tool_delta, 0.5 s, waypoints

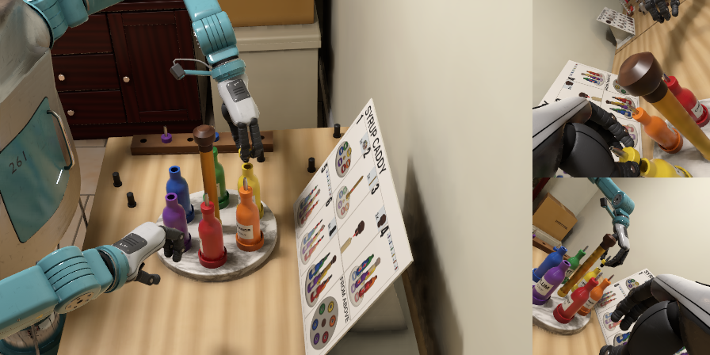R -194 833 791, 24 91 33, 55 -41 73, 30, tips 15 24 124, 24 69 125, 6 69 125. L -73 837 1094, 5 100 -2, -48 4 87, 16, tips 15 -32 124, 24 -62 125, 6 -63 125. Base. Camera 1026, -2 64 77, 100 4 0

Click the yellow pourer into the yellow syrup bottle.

R500500500t500500500i500499500m500499500 L499501506501499500485t502484495i498509497m500508497 B500500500
